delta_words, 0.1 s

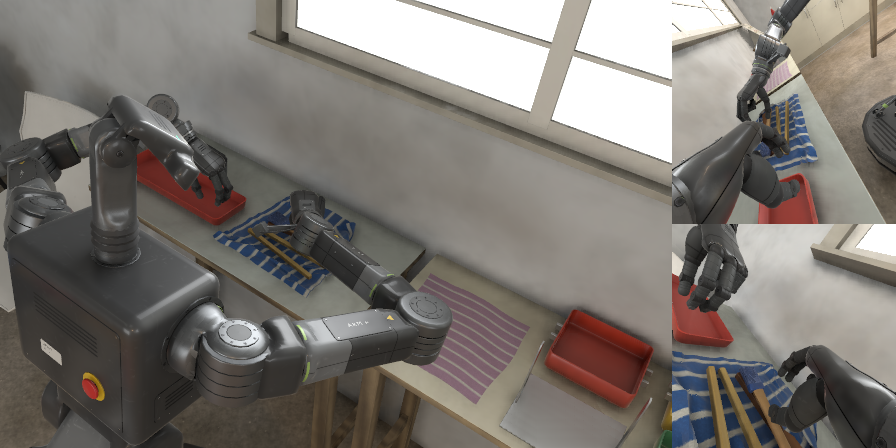R -29 903 1095, -7 86 50, -6 -51 86, 42, tips 15 18 124, 23 75 125, 6 75 125, -10 40 66, -21 39 60. L -236 878 1131, 8 99 -6, -89 10 44, 41, tips 15 -19 124, 24 -74 125, 7 -75 125, -10 -41 63, -22 -40 57. Base. Camera 1757, 4 64 77, 100 -7 0

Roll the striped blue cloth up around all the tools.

R right 2 up 4 near 24 tipnear 3 ccw 8 tipright 5 open 1t500500500i500500500l500500500 L right 10 down 4 near 10 tipaway 2 cw 1 tipright 1 open 1t500501500i500499500m500500500r500500502l500500501 B500500500
